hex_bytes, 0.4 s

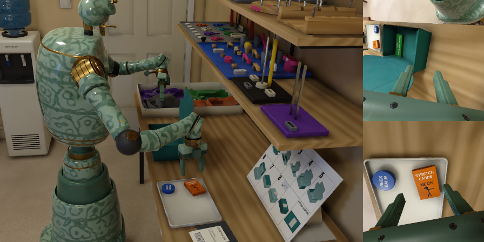R 82 859 1316, 3 100 -8, 90 0 44, 74. L -71 773 1886, 6 77 -64, -7 64 76, 40. Base. Camera 1689, 2 43 90, 100 -4 0

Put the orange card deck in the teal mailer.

824804919800800800543800800800800800800A34800800800
